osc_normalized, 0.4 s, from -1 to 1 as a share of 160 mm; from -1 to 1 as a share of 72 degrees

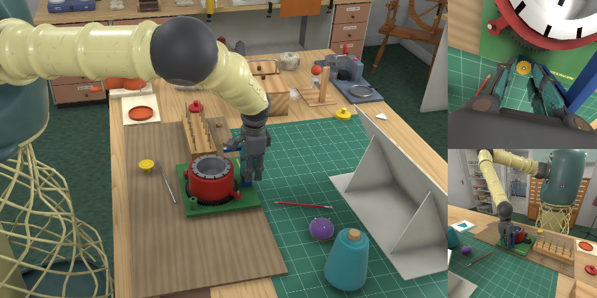R 702 -327 73, -1 0 -100, 14 99 0, 33. Base. Camera 218 -1276 919, 31 75 -58, 92 -38 0

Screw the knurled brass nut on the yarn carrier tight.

[0.003, 0.012, -0.001, 0.001, -0.001, 0.111, 0.65, 0.000, 0.000, 0.000]
